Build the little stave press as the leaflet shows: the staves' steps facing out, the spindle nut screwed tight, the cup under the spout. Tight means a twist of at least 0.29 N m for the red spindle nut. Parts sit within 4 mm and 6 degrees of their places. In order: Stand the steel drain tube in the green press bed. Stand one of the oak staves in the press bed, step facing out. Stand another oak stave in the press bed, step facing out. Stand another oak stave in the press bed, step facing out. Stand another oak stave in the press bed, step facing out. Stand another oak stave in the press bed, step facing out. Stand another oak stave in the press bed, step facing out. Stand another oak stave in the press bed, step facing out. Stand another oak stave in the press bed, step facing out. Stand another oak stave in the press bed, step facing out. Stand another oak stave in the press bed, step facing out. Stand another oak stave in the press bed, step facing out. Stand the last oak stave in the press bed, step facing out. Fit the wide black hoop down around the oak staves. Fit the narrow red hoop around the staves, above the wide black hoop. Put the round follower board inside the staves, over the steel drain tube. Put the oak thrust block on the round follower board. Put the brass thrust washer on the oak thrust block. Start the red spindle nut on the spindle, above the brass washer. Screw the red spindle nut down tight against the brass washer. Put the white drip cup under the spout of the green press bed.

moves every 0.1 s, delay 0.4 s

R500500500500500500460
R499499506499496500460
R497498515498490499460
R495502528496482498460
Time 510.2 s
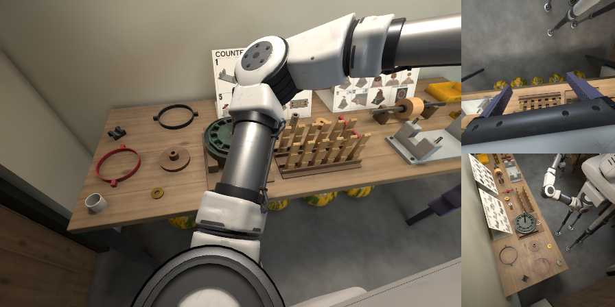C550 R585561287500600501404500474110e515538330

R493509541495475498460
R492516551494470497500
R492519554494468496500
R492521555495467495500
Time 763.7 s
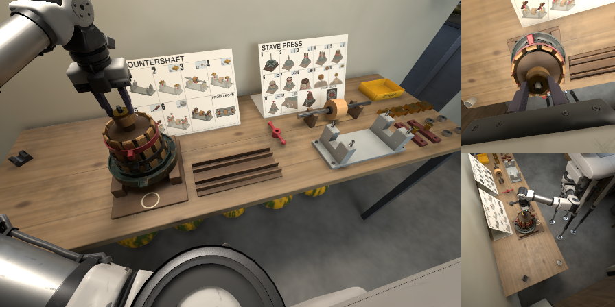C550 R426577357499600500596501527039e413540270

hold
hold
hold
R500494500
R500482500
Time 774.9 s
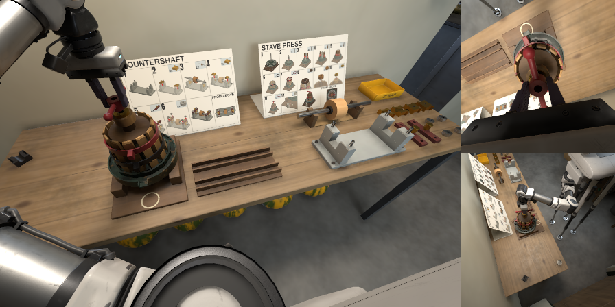C550 R426571356500600499400500491033e413543273

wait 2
R501497499501499500500
R501486499500498501500
R501476499499493502500
R507480499499474501500
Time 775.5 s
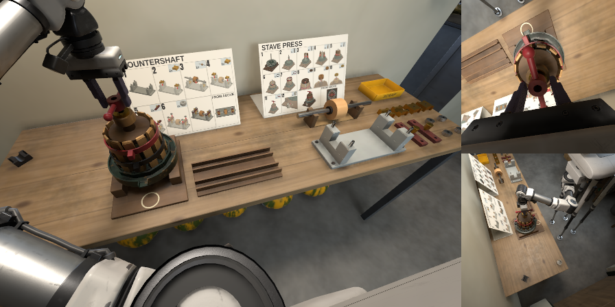C550 R426571356501600499400501491045e413543273

R513492498500455500500
R515499498500446500500
R516500498500444500460e507480492
R516500497500444499460e508478491
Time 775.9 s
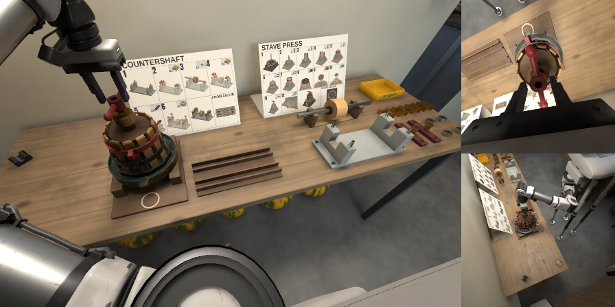C550 R427566356500600499401500487045e414540274

R515502497500446499460e503492495
R511513498500460499500e497506499
R506524498500477500470
R501520493500489500500
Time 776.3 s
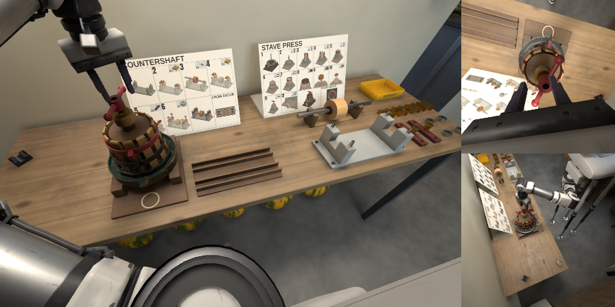C550 R433564356500600499433499426045e417533272

R496507487500495500500
R487500481500497499500
R478500479500496499500
R467501486500495500500
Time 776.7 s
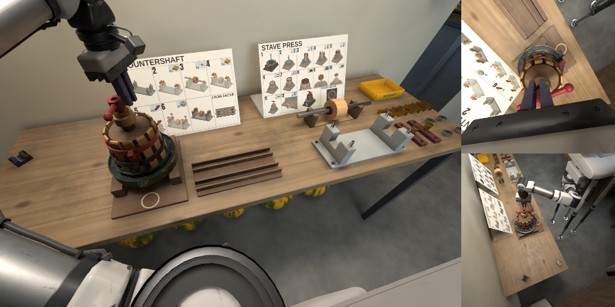C550 R437569354500600500485500401002e417533270

R460501498499494500500
R461501515499493500500
R470501530500493500500
R489501539500494501500
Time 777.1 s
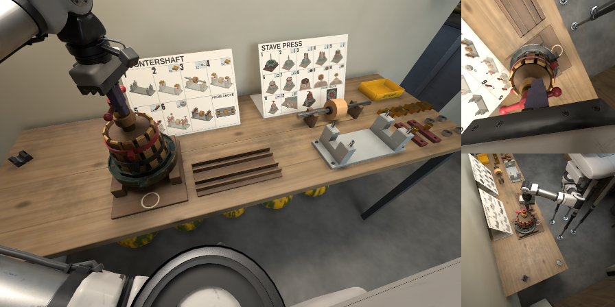C550 R432571348501600500492500400000e414534262

R507501541500494501500
R525501534500493501500
R537501521501493501500
R542500501501494500500
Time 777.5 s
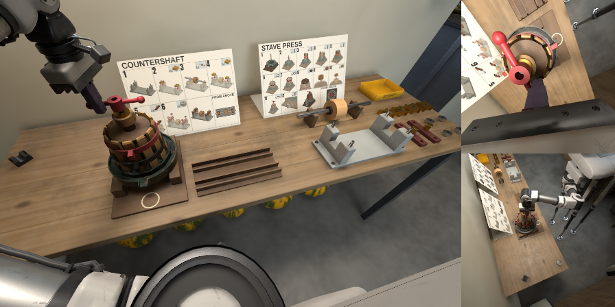C550 R419571350502600499500499400000e414536266

R539499484501494500500
R526499468500493500500e490503474
R510500459500493499500e486508466
R490500460500494499500
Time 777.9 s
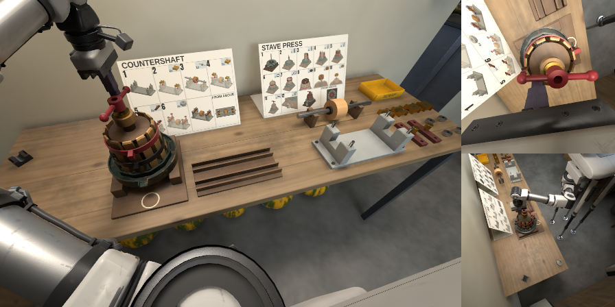C550 R425572365501600499511499401000e418535279

R474500467500494499500
R462500483499493499500
R458501501499493500500
R464501520499493500500
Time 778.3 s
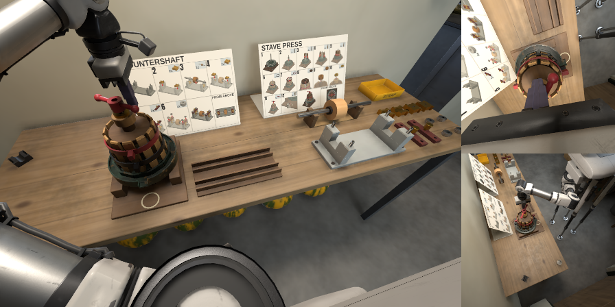C550 R436572355500600500520500402000e415535270

R475502533500494501500
R494501541500494501500
R511501541500494501500
R529500530500493500500
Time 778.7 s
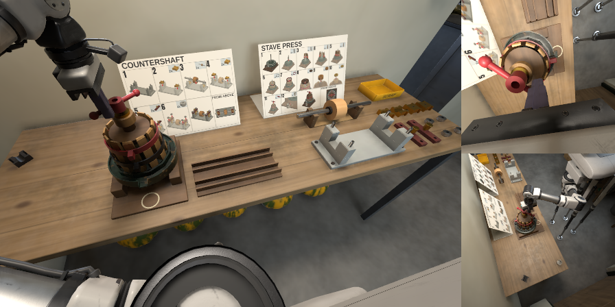C550 R425572347501600500528500404000e413537261

R540501515501493500500
R542500496501494500500
R536500478501494500500
R521499464501493500500
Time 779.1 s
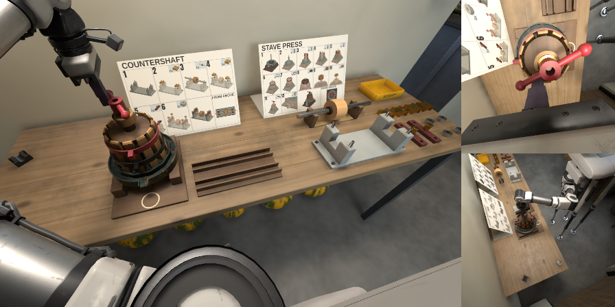C550 R419572362501600499538499407000e416537275

R505499458500493500500
R485500462500493499500
R469501471500494499500
R460501489499494499500
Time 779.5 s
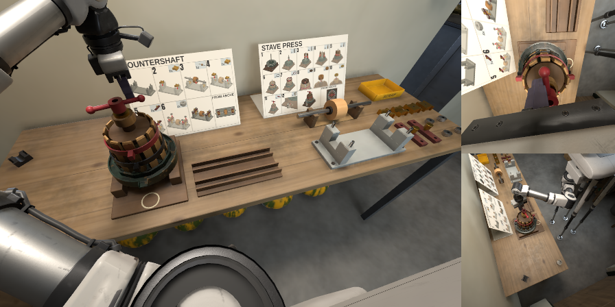C550 R434572362501600500546500411000e417535276

R458501506499494500500
R467501525499493500500
R480502537499493500500
R500501542500493501500
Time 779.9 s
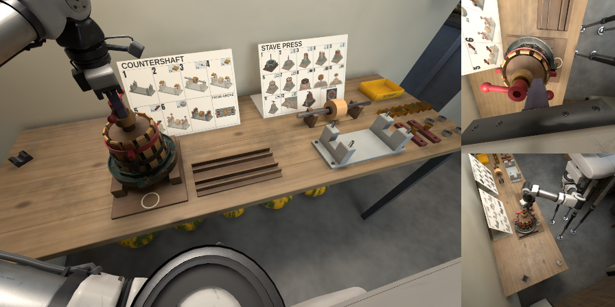C550 R430573347501600501555500416000e414535260

R518501538501494501500
R533500525501494501500
R541500510500494500500
R540500490500493500500
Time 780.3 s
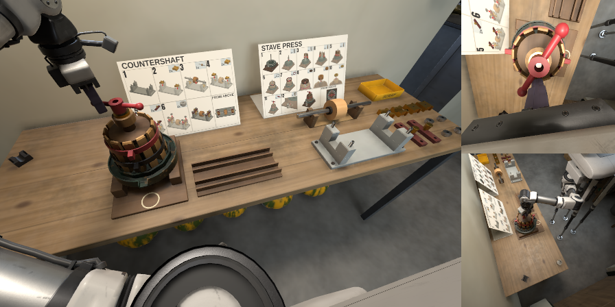C550 R417573355502600499562499422000e414536268

R533500473500493500500e493500479
R516500461501493500500e488505467
R498500458500494499500
R479500465500494499500
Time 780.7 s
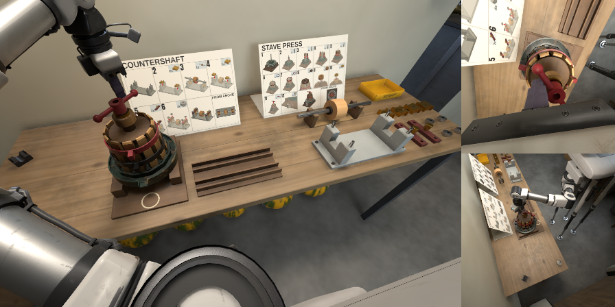C550 R428573366501600500569499428000e418535278

R466500476500494499500
R459501494499493500500
R459501512499493500500
R471501530499493500500
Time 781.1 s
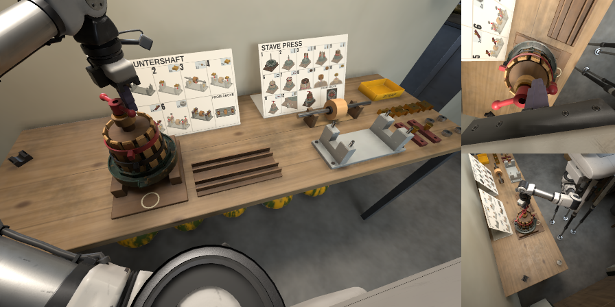C550 R436573354500600501575500434000e415535266

R484501539500494501500
R502501539500494501500
R513501532500495501500
R518500522501496501500
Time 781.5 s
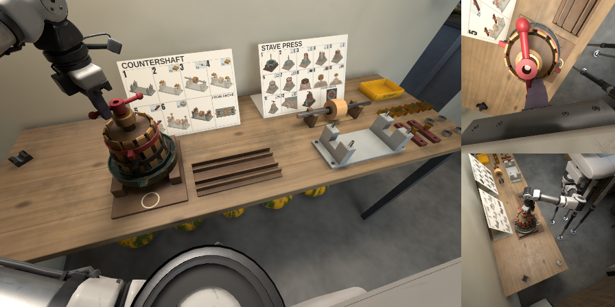C550 R423573348501600500581499441000e413537262

R516498512
R509491504500499500500
R503484498500499500540
R503482487500499500540
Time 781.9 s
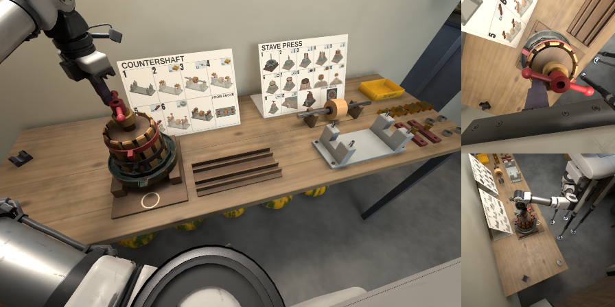C550 R419573363501600500586499449000e416537276

R507486477500500500540
R508492475500500499540
R507497481500500499535
R504500489500500500500
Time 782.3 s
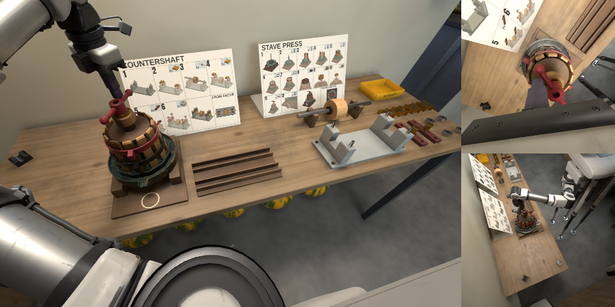C550 R424570366501600500587500452000e418535279

hold
hold
hold
hold
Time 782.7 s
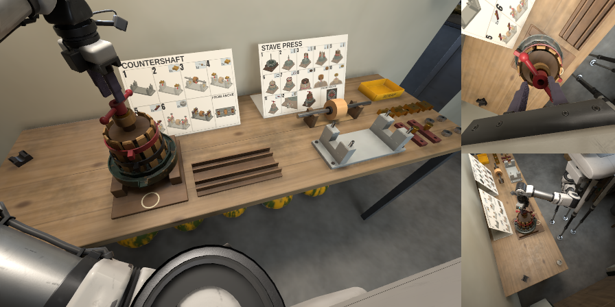C550 R426566357501600500588499452046e417533271

R500507501
R500514501
R500518501
R500516501500503500500
R500510501500518500500
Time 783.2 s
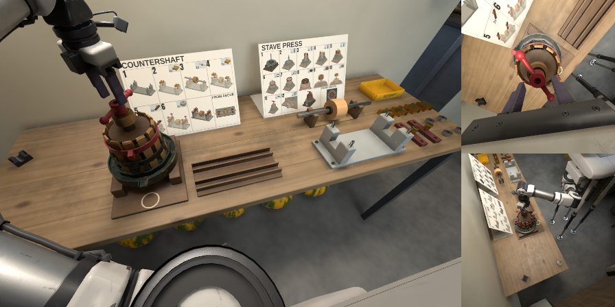C550 R427566356501600500588500452052e417533270

R500504500500535500500
R500501500500544500500
R500500500500545500500
R500501500500545500500
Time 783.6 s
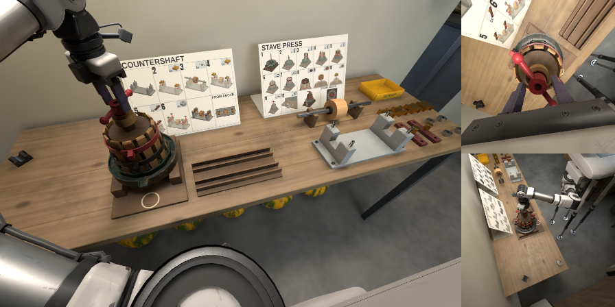C550 R427572356501600500587500451052e415535269

R500500500500545500500
R501500500500545500500
R501500500500543500500e501497500
R500500500500536500500
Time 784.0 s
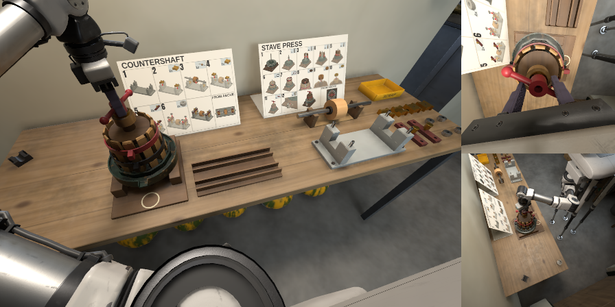C550 R427574356501600500547499412052e413541271

R500500500500528500500e501497499
R500500500500522500500
R500500500500519500500
R500500500501517500500
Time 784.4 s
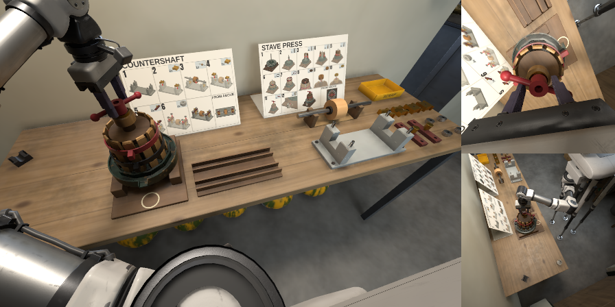C550 R427574356501600499493499400052e413544272

R500500500501517500500
R500501500500517500500
R500501500500517500500e501497500
R500501500500513500500
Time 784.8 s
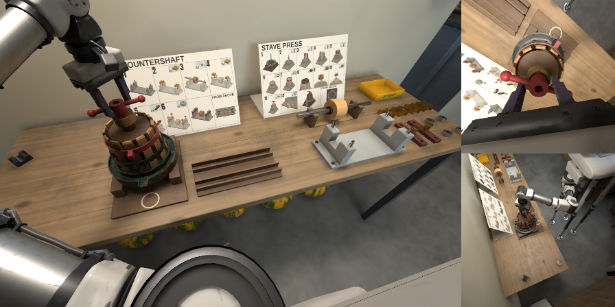C550 R427574356500600499453499412053e413543273

R500500500500495500500e499503500
hold
hold
hold
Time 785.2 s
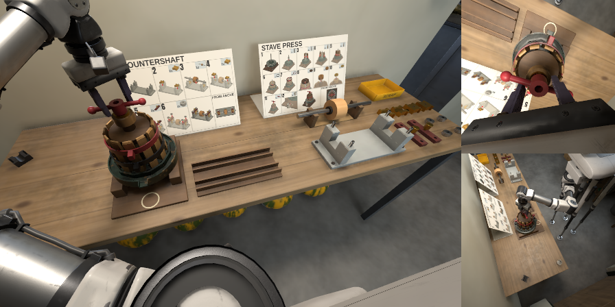C550 R427574356500600499436500423053e412544273

hold
R500487500
R498473500500499500511
R493459497501495501500
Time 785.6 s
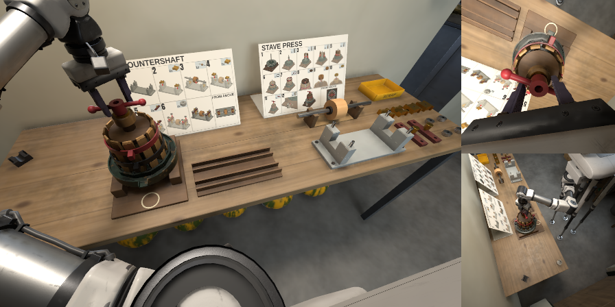C550 R427574356501600499438500421052e412545273

R485457491502491502500
R470472480502488504500
R455494470502486504500
R448513466502486504500
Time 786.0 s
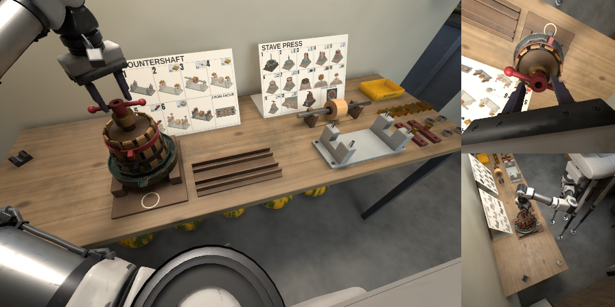C550 R427568356501600499438500421052e413542273

R448523466502487503500
R450528467501488503500
R451529467501489503500
R451529467501489504500
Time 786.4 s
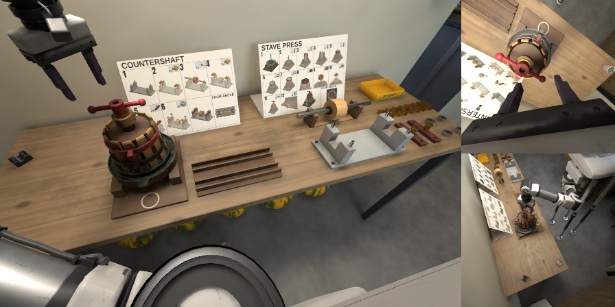C550 R415557349496600502451500413063e414537266

R451529467501489504500
R451529467500489504500
R451529467500489503500
R451529467500489504500
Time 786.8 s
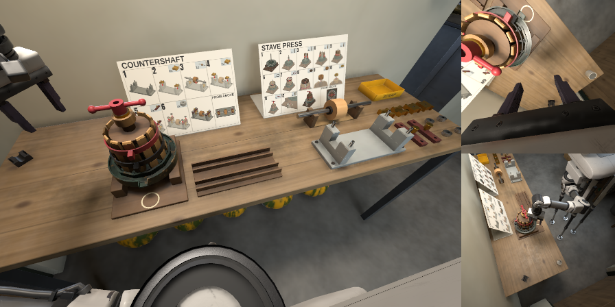C550 R394568335491600503467500405063e410543250

R451529467501488504500
R451529467501489504500
R451529467500489504500
R451529467500489504500
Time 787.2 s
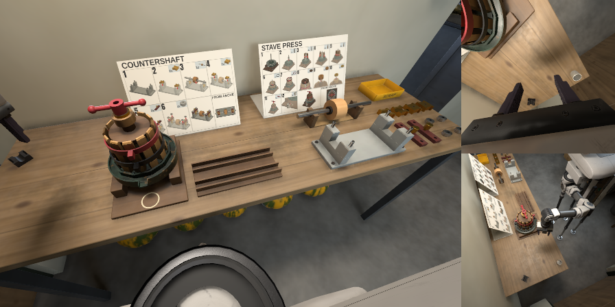C550 R376578323486599502481500402063e408550238

R452531468500489504500
R454535469499489504500
R458539471499489504500
R465545476500489504500
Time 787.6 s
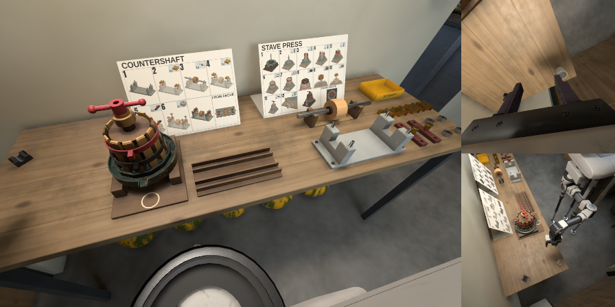C550 R353592307481598500499500400063e408556231

R473549482500490503500
R484543490499493503500
R494531496499496502500
R499516500500498501500
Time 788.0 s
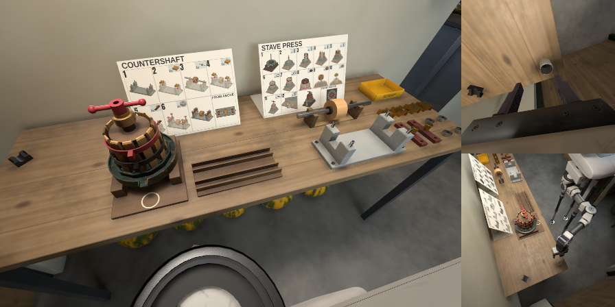C550 R334606294476597496515499401063e407563230

hold
hold
hold
hold
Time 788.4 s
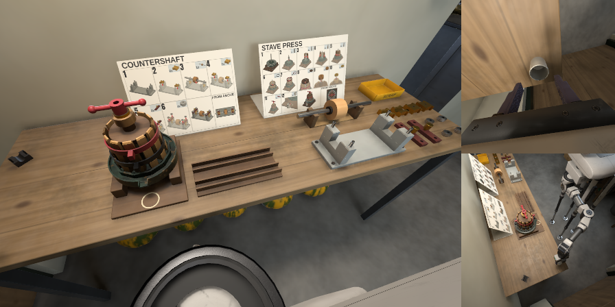C550 R327623288474596492526499403063e407571230

R501507498
R502514497
R502518497
R501518498
R501516499
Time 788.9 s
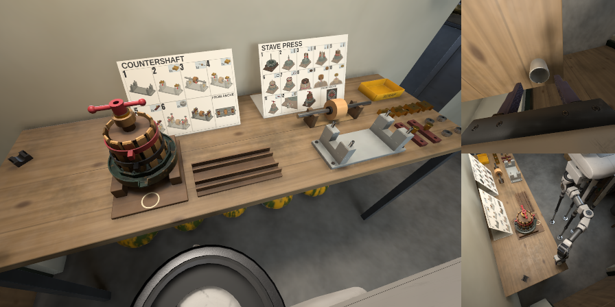C550 R326625288473596492527500404063e407571230

R500513500
R500507500
hold
R500500500
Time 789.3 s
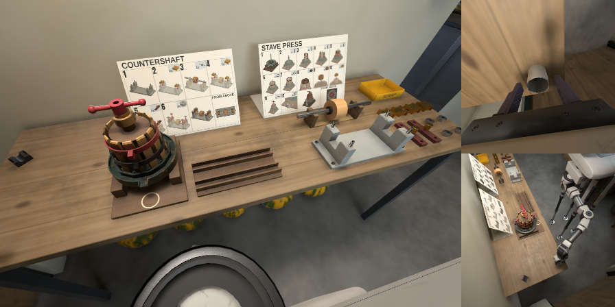C550 R327632287473596492527500404063e407574229

R500500500500500500460
R500500500500500500460
R500500500500500500460
hold
hold
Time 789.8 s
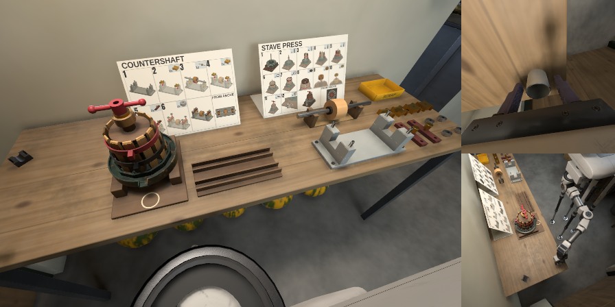C550 R327635287473596492527500404063e407576229

R500500500500500500460
R500500500500500500490
R500500500500500500490
R500500500500500500490
hold
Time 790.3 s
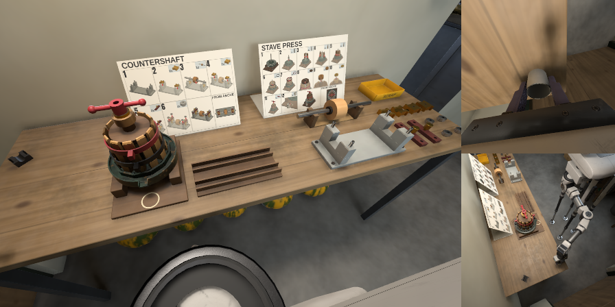C550 R327635287473596492527500404041e407576229

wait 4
R504489501500502500500
R511480504500506500500
R530480509500514500500e506493478
R549487514500521500500e509499469
R561493517500525500500
R564494519501526499500
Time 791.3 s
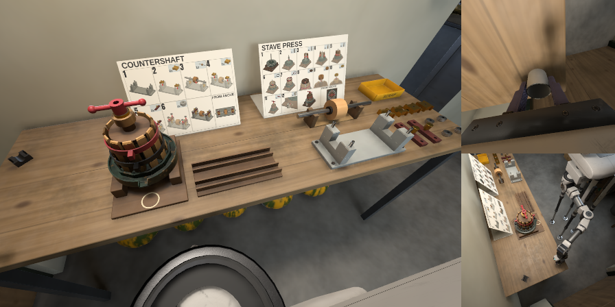C550 R328634287473596492526500403041e407575228

R565496519501526499500
R565496519500526499500
R565496518500526499500
R565495518500526499500e505503490
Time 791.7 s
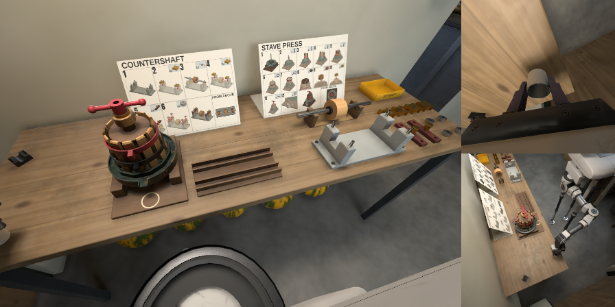C550 R345627293471596500500499400041e411573217

R566496519500527499500
R566496519500527499500
R566496518500526500500
R566496518501526500500
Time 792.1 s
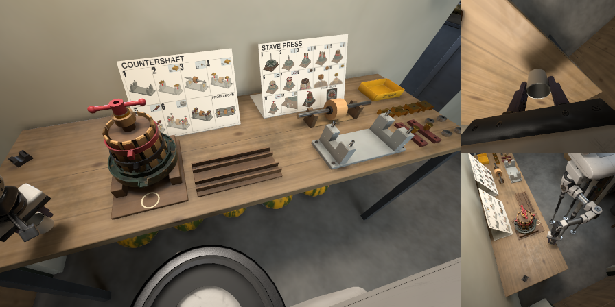C550 R375625301474596511459500409041e414572209

R566496518501526499500
R566496518500526499500e492501517
R564498518500526499500e490502523
R560501516500524499500e489504524
